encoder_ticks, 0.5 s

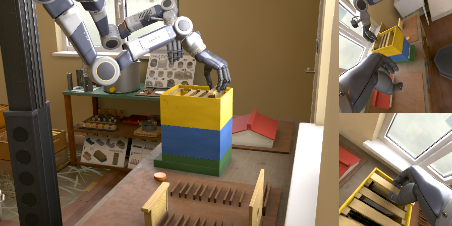R joints -17 34 -12 76 -16 -78 42, 591 -27 296, 4 6 -100, 97 -22 2, 15, tips 14 31 125, 21 62 125, 4 61 125, -13 60 122, -28 59 109. L joints 77 47 -63 93 82 -101 -70, 401 315 349, 0 -1 -100, -23 97 -1, 33, tips 15 -23 125, 21 -71 125, 4 -71 125, -12 -71 121, -27 -73 109. Torso joints 844. Base. Camera 557 -1384 605, -9 95 -28, 100 9 -2
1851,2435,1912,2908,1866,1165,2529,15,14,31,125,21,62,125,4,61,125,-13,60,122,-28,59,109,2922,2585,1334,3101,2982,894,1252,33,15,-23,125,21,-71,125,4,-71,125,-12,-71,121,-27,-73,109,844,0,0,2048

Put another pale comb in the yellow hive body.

1852,2431,1912,2909,1865,1170,2530,0,13,46,120,20,55,123,5,56,122,-13,58,121,-28,59,109,2922,2585,1334,3101,2982,894,1252,33,15,-23,125,21,-71,125,4,-71,125,-12,-71,121,-27,-73,109,844,0,0,2048
